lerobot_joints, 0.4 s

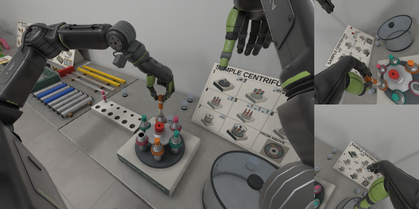R joints 131 34 -84 70 -89 99 -144, 520 -212 422, 0 0 -100, 100 0 0, 96, tips 15 -12 123, 21 106 124, 4 106 125, -13 107 122, -28 104 102. L joints 123 23 -99 92 109 -58 17, 477 -29 248, 3 1 -100, -60 80 -1, 10, tips 15 -33 124, 24 -56 125, 6 -58 125, -10 -43 56, -22 -42 51. Torso joints 330. Base. Camera 164 -307 550, 57 54 -62, 67 -74 -3
{"right_j1.pos": 131.3, "right_j2.pos": 34.2, "right_j3.pos": -84.3, "right_j4.pos": 70.1, "right_j5.pos": -89.4, "right_j6.pos": 98.8, "right_j7.pos": -143.9, "right_grip.pos": 100, "right_thumb_x.pos": 14.9, "right_thumb_y.pos": -12.0, "right_thumb_z.pos": 123.1, "right_index_x.pos": 21.1, "right_index_y.pos": 105.6, "right_index_z.pos": 124.2, "right_middle_x.pos": 3.9, "right_middle_y.pos": 106.2, "right_middle_z.pos": 125.3, "right_ring_x.pos": -12.5, "right_ring_y.pos": 106.7, "right_ring_z.pos": 121.6, "right_little_x.pos": -28.2, "right_little_y.pos": 104.4, "right_little_z.pos": 102.2, "left_j1.pos": 123.2, "left_j2.pos": 23.3, "left_j3.pos": -98.8, "left_j4.pos": 92.4, "left_j5.pos": 108.5, "left_j6.pos": -57.7, "left_j7.pos": 17.3, "left_grip.pos": 10, "left_thumb_x.pos": 15.1, "left_thumb_y.pos": -32.6, "left_thumb_z.pos": 124.2, "left_index_x.pos": 24.0, "left_index_y.pos": -56.3, "left_index_z.pos": 125.0, "left_middle_x.pos": 6.0, "left_middle_y.pos": -57.9, "left_middle_z.pos": 125.1, "left_ring_x.pos": -9.9, "left_ring_y.pos": -42.8, "left_ring_z.pos": 56.0, "left_little_x.pos": -21.9, "left_little_y.pos": -42.0, "left_little_z.pos": 50.8, "t1.pos": 329.9, "forward.pos": 0.0, "left.pos": 0.0, "turn_left.pos": 0.0}

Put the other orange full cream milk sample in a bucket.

{"right_j1.pos": 131.3, "right_j2.pos": 34.2, "right_j3.pos": -84.3, "right_j4.pos": 70.1, "right_j5.pos": -89.4, "right_j6.pos": 98.8, "right_j7.pos": -143.9, "right_grip.pos": 100, "right_thumb_x.pos": 14.9, "right_thumb_y.pos": -11.9, "right_thumb_z.pos": 123.1, "right_index_x.pos": 21.1, "right_index_y.pos": 105.6, "right_index_z.pos": 124.2, "right_middle_x.pos": 3.9, "right_middle_y.pos": 106.2, "right_middle_z.pos": 125.3, "right_ring_x.pos": -12.6, "right_ring_y.pos": 106.7, "right_ring_z.pos": 121.6, "right_little_x.pos": -28.2, "right_little_y.pos": 104.3, "right_little_z.pos": 102.2, "left_j1.pos": 122.6, "left_j2.pos": 23.4, "left_j3.pos": -99.2, "left_j4.pos": 93.0, "left_j5.pos": 107.8, "left_j6.pos": -57.0, "left_j7.pos": 17.7, "left_grip.pos": 0, "left_thumb_x.pos": 15.2, "left_thumb_y.pos": -43.0, "left_thumb_z.pos": 121.2, "left_index_x.pos": 22.9, "left_index_y.pos": -51.9, "left_index_z.pos": 123.8, "left_middle_x.pos": 5.9, "left_middle_y.pos": -52.8, "left_middle_z.pos": 123.1, "left_ring_x.pos": -10.2, "left_ring_y.pos": -42.3, "left_ring_z.pos": 55.8, "left_little_x.pos": -21.3, "left_little_y.pos": -41.6, "left_little_z.pos": 51.0, "t1.pos": 329.9, "forward.pos": -0.1, "left.pos": 0.0, "turn_left.pos": 0.0}
